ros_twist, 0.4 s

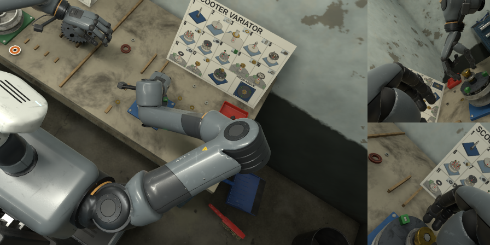R 495 -58 131, 0 -1 -100, 99 16 0, 44, tips 17 17 124, 26 77 124, 6 77 125, -13 40 67. L 519 189 187, 16 -51 -84, -25 81 -54, 31, tips 17 -23 123, 26 -70 124, 6 -71 125, -15 -71 121. Base. Camera 23 -277 1106, 41 7 -91, 52 -84 17

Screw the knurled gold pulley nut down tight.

right_twist: {linear: {x: -0.002, y: 0.000, z: -0.002}, angular: {x: 0.00, y: 0.01, z: 1.69}}
right_gripper: {position: 0.044}
right_thumb: {thumb_x: 0.000, thumb_y: 0.000, thumb_z: 0.000}
right_index: {index_x: 0.000, index_y: 0.000, index_z: 0.000}
right_middle: {middle_x: 0.000, middle_y: 0.000, middle_z: 0.000}
right_ring: {ring_x: 0.000, ring_y: 0.000, ring_z: 0.000}
left_twist: {linear: {x: 0.000, y: 0.000, z: 0.000}, angular: {x: 0.00, y: 0.00, z: 0.00}}
left_gripper: {position: 0.031}
left_thumb: {thumb_x: 0.000, thumb_y: 0.000, thumb_z: 0.000}
left_index: {index_x: 0.000, index_y: 0.000, index_z: 0.000}
left_middle: {middle_x: 0.000, middle_y: 0.000, middle_z: 0.000}
left_ring: {ring_x: 0.000, ring_y: 0.000, ring_z: 0.000}
cmd_vel: {linear: {x: 0.000, y: 0.000}, angular: {z: 0.000}}
